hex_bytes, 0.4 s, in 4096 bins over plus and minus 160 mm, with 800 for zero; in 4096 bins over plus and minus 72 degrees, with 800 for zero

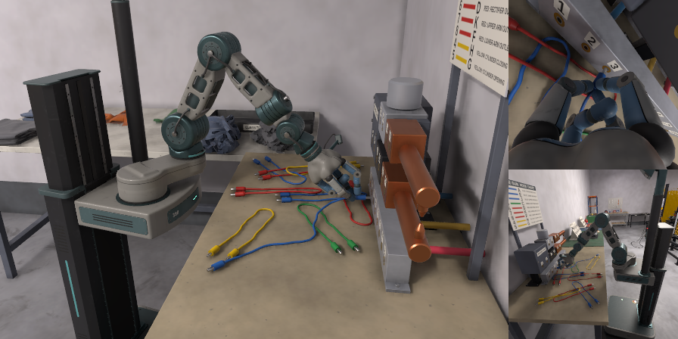R 265 551 1137, 66 74 -11, -17 0 -99, 3, tips 0 -12 158, 19 0 156, 0 9 156, 23 0 98. Base. Camera 601, -1 38 93, 100 2 0

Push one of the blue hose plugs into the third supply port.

7FA82584A800800800FFF800800800800800800800800800800800800800800800
